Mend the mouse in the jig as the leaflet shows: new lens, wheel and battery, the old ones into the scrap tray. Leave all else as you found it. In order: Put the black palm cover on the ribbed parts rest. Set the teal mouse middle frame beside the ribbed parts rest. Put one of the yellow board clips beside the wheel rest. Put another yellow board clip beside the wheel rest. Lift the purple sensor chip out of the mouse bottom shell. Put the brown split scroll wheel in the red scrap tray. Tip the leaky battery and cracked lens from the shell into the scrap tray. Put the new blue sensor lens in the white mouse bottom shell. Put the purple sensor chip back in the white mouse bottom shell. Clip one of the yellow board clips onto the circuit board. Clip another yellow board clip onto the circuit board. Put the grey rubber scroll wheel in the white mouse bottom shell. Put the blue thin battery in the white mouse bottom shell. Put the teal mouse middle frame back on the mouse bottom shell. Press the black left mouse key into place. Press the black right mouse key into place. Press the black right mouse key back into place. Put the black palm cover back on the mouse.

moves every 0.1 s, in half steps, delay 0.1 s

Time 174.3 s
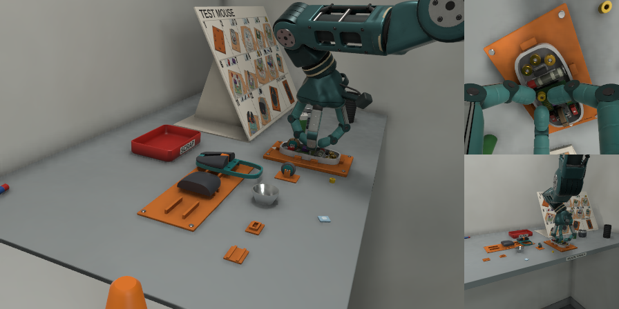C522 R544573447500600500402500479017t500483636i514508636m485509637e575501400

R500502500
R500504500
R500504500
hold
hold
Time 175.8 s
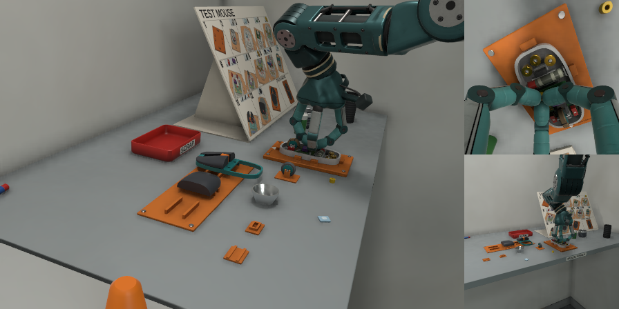C522 R544573447500600500402500479004t500490638i509505638m491505638e574501400

Rt500502498i496498497m504498497
hold
hold
hold
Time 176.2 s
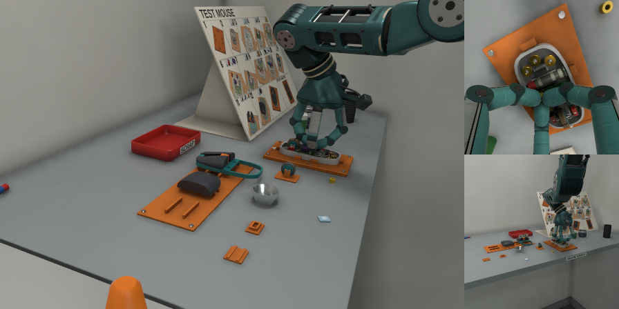C522 R544574447500600500402500479004t500490637i509505637m491505637e574501400

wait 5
R500500500500506500500t500504497i494496495m506496496
R500500500500510500500t500507495i490494492m510494493
R500500500500512500500t500508494i489493490m511493491
R500500500500514500500
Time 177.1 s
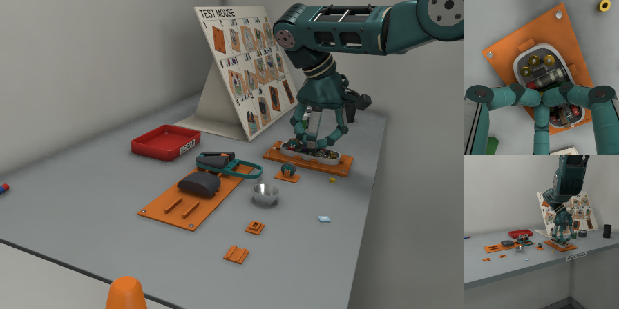C522 R544574447500600500401500483004t500490637i509505637m491505637e574501401

R498500499503508497500
R498500499507502492500
R498498499508500488500
R499498497508500488500
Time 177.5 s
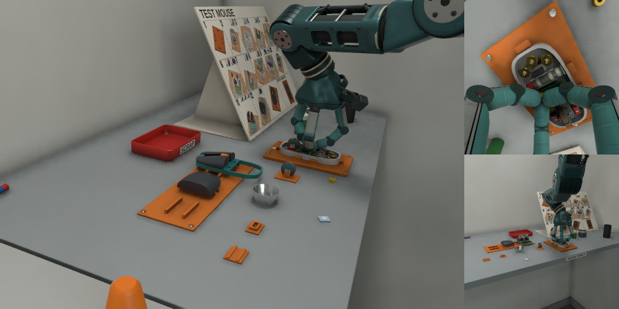C522 R544574447503600502401503489004t500490637i509505637m491505637e573500401

R499498497508500488500
R499500497508500490500
R499500497508500490500
R499500497508500490500
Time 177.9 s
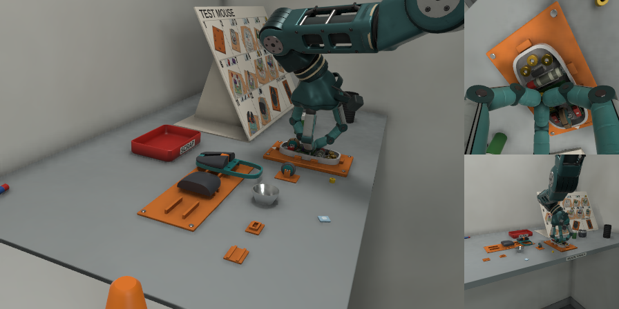C522 R544573447512599509401512490004t500490637i509505637m491505637e569499401

R498500499505500491500
R498500499504500493500t500509493i488493490m512493490
R500500500504500495500t500508494i489493491m511493491
Rt500509493i488493490m512493490
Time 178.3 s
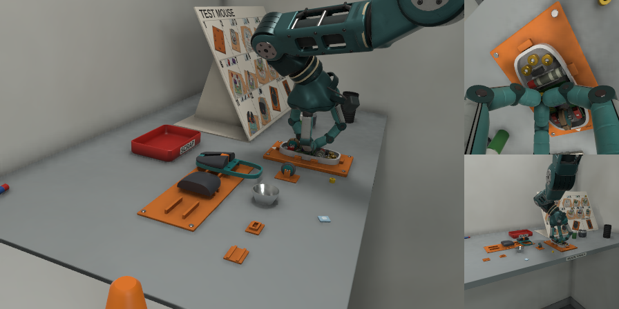C522 R544573447518598513402519490004t500490637i509505636m491505637e566497401

Rt500508494i489493491m511493492
hold
hold
R500500500496498505500m511493491
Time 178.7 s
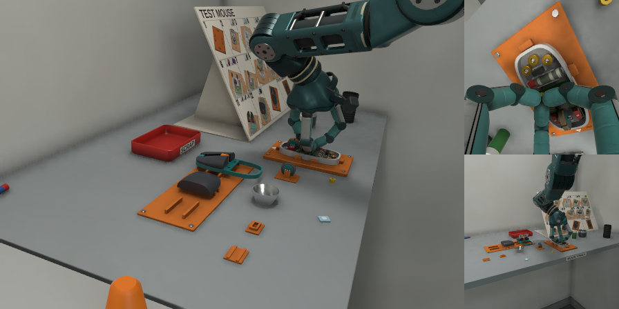C522 R544573447519597514403520490004t500490637i509505637m491505637e566497401

R502500501492496510500
R502500501490496511500
R502498501489496513500
R502498501491496514500
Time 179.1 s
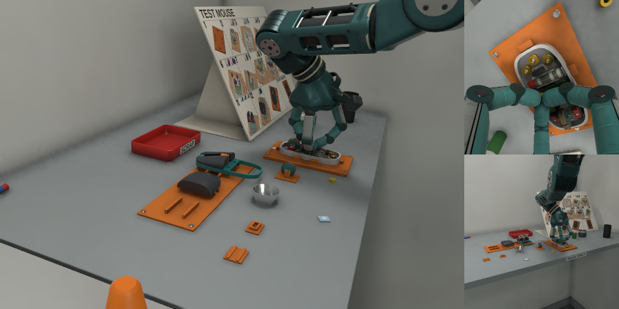C522 R544573447513599509402514487004t500490637i509505637m491505637e569499400

R502500501492496512500
R500500500492496512500
R502500501492494512500
R502498501494488506500
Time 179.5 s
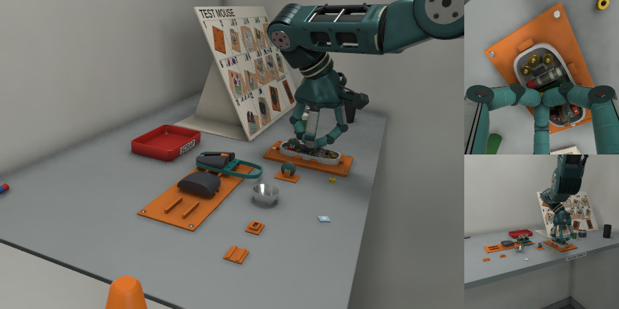C522 R544573447503600503401503484004t500490637i509505637m491505637e573501400

R500498500497480501500
R500498500500476500500
R500498500502476501500
R500498500502478501500
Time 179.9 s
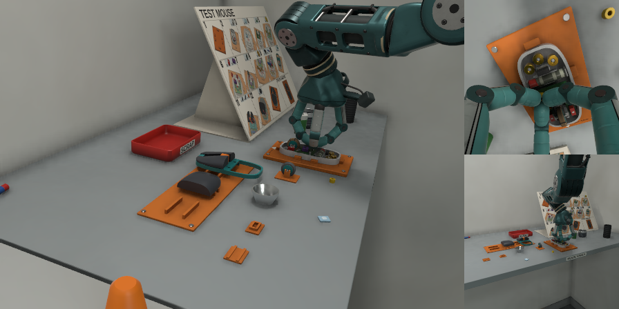C522 R544573447500600500404500471004t500490637i509505637m491505637e576502399

R501498498500478500500
R500498500500478500500
R500498500500478500500
R500498500500486500500
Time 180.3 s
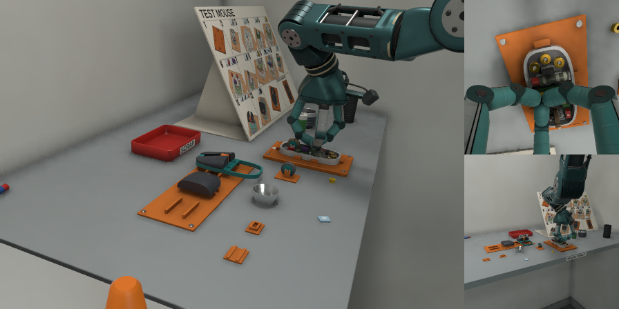C522 R544572447500600500411500455004t500490637i509505637m491505637e578504396

hold
hold
hold
R500496500
R501490498
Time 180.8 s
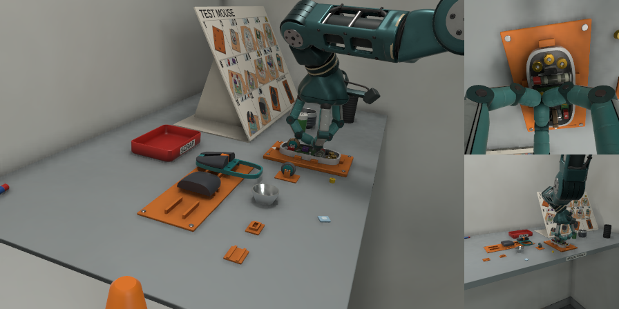C522 R544572447500600500414500450004t500490637i509505637m491505637e579504395

R499484496
R501484492
R501484485500496500500
R499486478500492500500
